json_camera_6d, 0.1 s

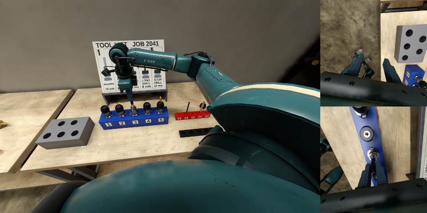R -147 -45 537, 0 70 72, -11 -71 69, 13. L -502 139 289, 0 70 72, 17 -71 69, 50. Base. Head -40 46. Camera 1356, 0 -70 -72
{"right": {"position": [-0.147, -0.045, 0.537], "rotation": [-0.994, 0.076, -0.080, -0.110, -0.712, 0.693], "gripper": 0.013}, "left": {"position": [-0.502, 0.139, 0.289], "rotation": [-0.985, -0.124, 0.119, 0.171, -0.705, 0.688], "gripper": 0.050}, "base": [0.000, 0.000, 0.000], "head": [-0.700, 0.798]}

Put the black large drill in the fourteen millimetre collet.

{"right": {"position": [-0.147, -0.044, 0.539], "rotation": [-0.994, 0.076, -0.080, -0.110, -0.713, 0.693], "gripper": 0.000}, "left": {"position": [-0.502, 0.140, 0.289], "rotation": [-0.985, -0.125, 0.118, 0.171, -0.706, 0.687], "gripper": 0.050}, "base": [0.000, 0.000, 0.000], "head": [-0.699, 0.798]}
